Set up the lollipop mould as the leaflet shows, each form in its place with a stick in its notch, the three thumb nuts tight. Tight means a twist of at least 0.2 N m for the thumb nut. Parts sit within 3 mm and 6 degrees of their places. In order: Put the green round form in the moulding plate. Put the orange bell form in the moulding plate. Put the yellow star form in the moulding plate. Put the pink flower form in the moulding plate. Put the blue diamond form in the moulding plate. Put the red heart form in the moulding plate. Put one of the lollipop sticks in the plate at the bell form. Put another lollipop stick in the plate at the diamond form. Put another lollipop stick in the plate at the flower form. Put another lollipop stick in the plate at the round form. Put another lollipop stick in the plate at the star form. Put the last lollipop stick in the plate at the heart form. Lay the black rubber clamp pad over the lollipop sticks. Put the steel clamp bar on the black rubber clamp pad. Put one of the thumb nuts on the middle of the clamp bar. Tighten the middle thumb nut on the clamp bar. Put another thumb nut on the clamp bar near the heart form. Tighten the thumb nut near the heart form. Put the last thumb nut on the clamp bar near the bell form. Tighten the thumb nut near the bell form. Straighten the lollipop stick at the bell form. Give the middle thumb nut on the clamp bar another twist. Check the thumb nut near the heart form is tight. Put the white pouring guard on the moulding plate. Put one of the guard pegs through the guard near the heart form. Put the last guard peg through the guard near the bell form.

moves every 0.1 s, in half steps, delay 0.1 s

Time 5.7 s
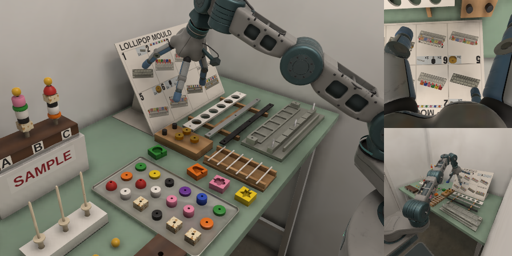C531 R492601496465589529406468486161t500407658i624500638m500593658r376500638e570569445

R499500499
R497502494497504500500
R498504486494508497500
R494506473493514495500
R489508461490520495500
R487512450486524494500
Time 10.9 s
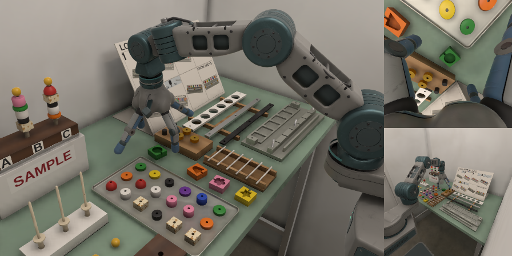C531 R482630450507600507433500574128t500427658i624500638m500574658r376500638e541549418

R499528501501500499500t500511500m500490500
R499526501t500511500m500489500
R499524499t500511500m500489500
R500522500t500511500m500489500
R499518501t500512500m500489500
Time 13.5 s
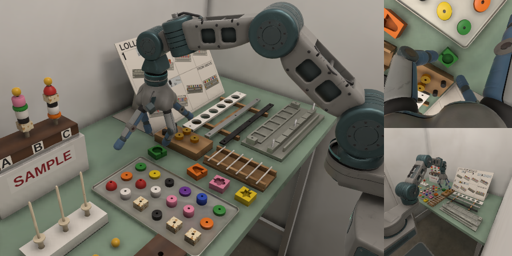C531 R482629450500600500433500574058t500462657i624500638m500538657r376500638e545545421

Rr510500508
Ri504500496r511500509
Ri503500497r511500509
Rr511500508
Rr512500508
Rr512500507
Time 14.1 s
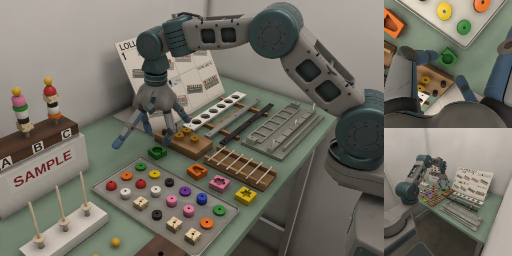C531 R482629450500600500433500574058t500462657i629500634m500538657r388500648e545545421

Rr512500507
Rr513500506
Rr513500506
Rr513500505
Rr513500505
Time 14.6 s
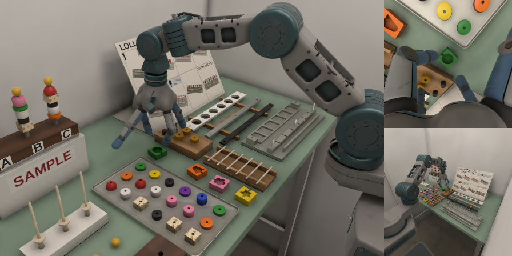C531 R482629450500600500433500574058t500462657i629500633m500538657r408500659e545545421

Rr495500497
Rr496500498
Rr513500504
Rr513500504
Rr513500504
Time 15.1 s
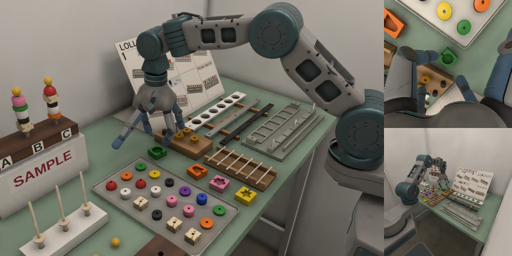C531 R482629450500600500433500574058t500462657i629500633m500538657r417500662e545545421

Rr514500503
Rr514500502
Rr514500502
Rr514500501
Rr514500501
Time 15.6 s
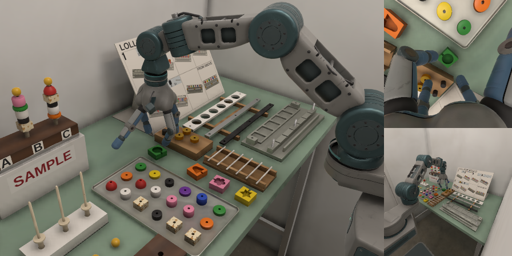C531 R482629450500600500433500574058t500462657i629500633m500538657r436500666e545545421

Rr514500500
Rr514500500
Rr514500499
Rr514500499
Rr513500498
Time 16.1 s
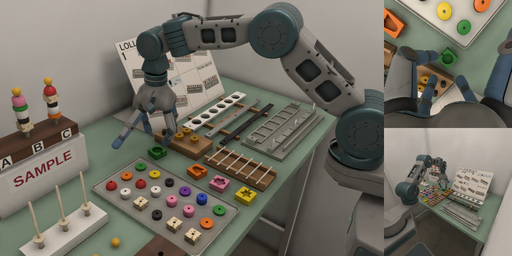C531 R482629450500600500433500574058t500462657i629500633m500538657r457500666e545545421

Rr513500498
Rr513500497
Rr513500497
Rr513500496
Rr513500496
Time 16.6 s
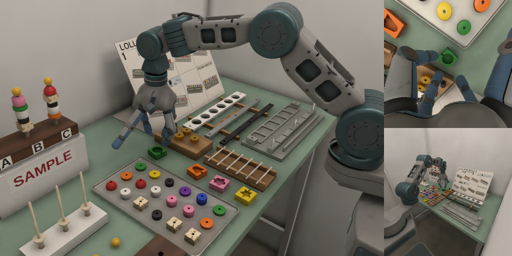C531 R482629450500600500433500574058t500462657i629500633m500538657r476500663e545545421

Rr512500495
Rr512500495
Rr512500494
Rr512500494
Rr511500493
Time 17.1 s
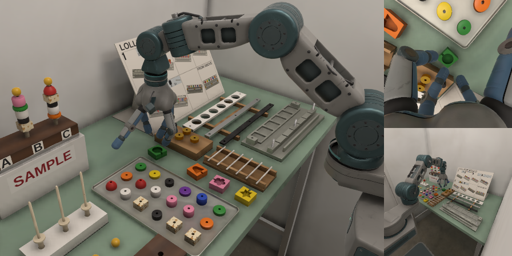C531 R482629450500600500433500574058t500462657i629500633m500538657r494500655e545545421

Rr511500493
Rr511500492
Rr510500492
Rt500499500m500501500r501500498
Rr505500494
